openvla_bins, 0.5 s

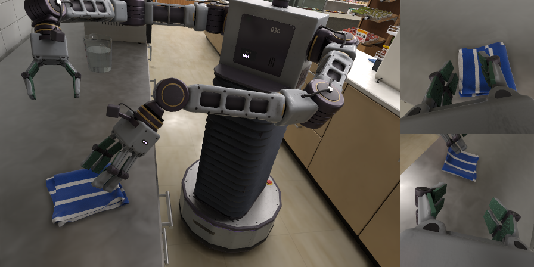R -377 -105 683, 14 99 -6, -89 10 -45, 90. L -219 86 575, -66 75 -4, -61 -50 62, 56. Camera 1346, 13 -82 -55

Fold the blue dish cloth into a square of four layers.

128 128 128 128 128 128 206 140 124 128 128 128 128 128
